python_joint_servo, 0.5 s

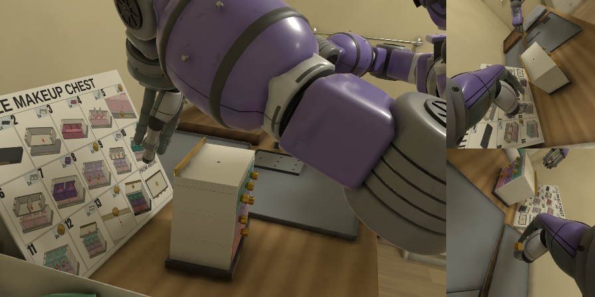R joints 111 75 -76 135 69 -52 -14, 474 -186 150, 47 -17 -86, 34 94 0, 8, tips 15 31 124, 16 64 125, 7 45 63, -10 43 56. L joints 117 70 -63 94 114 -81 -58, 516 297 229, 20 4 -98, -17 99 0, 24, tips 15 -27 124, 21 -66 126, 4 -66 126, -13 -66 121. Torso joints 334. Base. Camera 280 816 426, 25 -92 -32, -95 -29 9
right.servo_j([1.945, 1.317, -1.325, 2.358, 1.209, -0.911, -0.253])
right.gripper.move(0.008)
right.move_thumb(0.015, 0.031, 0.124)
right.move_index(0.016, 0.064, 0.125)
right.move_middle(0.007, 0.045, 0.063)
right.move_ring(-0.010, 0.043, 0.056)
left.servo_j([2.046, 1.213, -1.106, 1.637, 1.986, -1.422, -1.004])
left.gripper.move(0.024)
left.move_thumb(0.015, -0.027, 0.124)
left.move_index(0.021, -0.066, 0.126)
left.move_middle(0.004, -0.066, 0.126)
left.move_ring(-0.013, -0.066, 0.121)
torso.move(0.334)
base.move(0.000, 0.000, 0.000)

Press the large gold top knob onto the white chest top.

right.servo_j([2.081, 1.012, -1.317, 2.383, 1.126, -1.141, 0.055])
right.gripper.move(0.000)
right.move_thumb(0.017, 0.044, 0.120)
right.move_index(0.017, 0.052, 0.122)
left.servo_j([2.052, 1.213, -1.103, 1.636, 1.987, -1.428, -1.001])
left.move_ring(-0.013, -0.067, 0.121)
torso.move(0.331)
